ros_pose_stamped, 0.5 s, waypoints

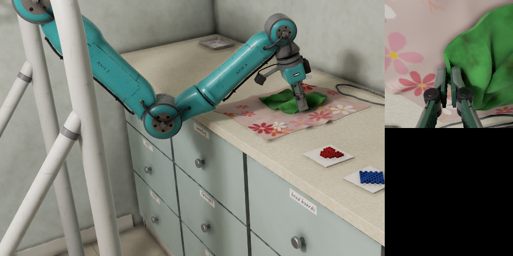R 917 -249 25, 24 -8 -97, 32 95 1, 4. Camera 35 -1389 600, 39 83 -40, 89 -46 -9
pose: {position: {x: 0.9166, y: -0.2487, z: 0.0249}, orientation: {x: 0.162, y: 0.978, z: -0.017, w: 0.127}}
gripper: {position: 0.0036}

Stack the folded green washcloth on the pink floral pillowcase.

pose: {position: {x: 0.8934, y: -0.2642, z: 0.0568}, orientation: {x: 0.279, y: 0.941, z: 0.026, w: 0.187}}
gripper: {position: 0.0045}
